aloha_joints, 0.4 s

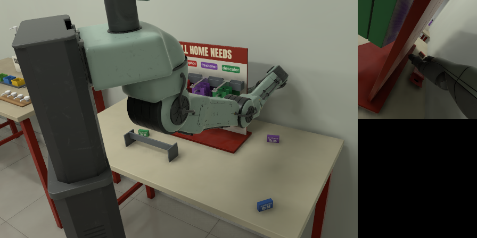R joints -33 58 39 44 -93 -83, 580 508 803, -6 10 -99, -50 86 12, 50, tips 89 106 98, 34 169 118, 6 183 122, -22 173 117. Torso joints 485. Base. Camera -78 -659 1522, 26 84 -47, 94 -34 -9
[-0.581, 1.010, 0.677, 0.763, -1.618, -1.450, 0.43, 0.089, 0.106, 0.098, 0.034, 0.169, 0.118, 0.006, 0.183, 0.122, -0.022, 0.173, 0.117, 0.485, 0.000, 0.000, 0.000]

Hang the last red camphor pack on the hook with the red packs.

[-0.581, 1.011, 0.679, 0.763, -1.622, -1.448, 0.29, 0.067, 0.125, 0.088, 0.035, 0.172, 0.116, 0.006, 0.183, 0.122, -0.022, 0.174, 0.116, 0.485, 0.000, 0.000, 0.000]
